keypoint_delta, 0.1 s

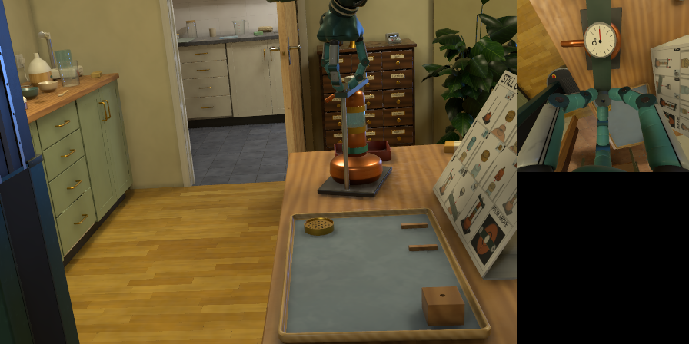R 166 223 1297, 0 100 0, 56 0 -83, 20, tips 0 -18 152, 16 10 152, -16 9 152. Base. Camera 484, -3 30 95, 100 9 0

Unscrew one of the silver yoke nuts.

R500500501497500504502500496t500499500i501501500m499501500
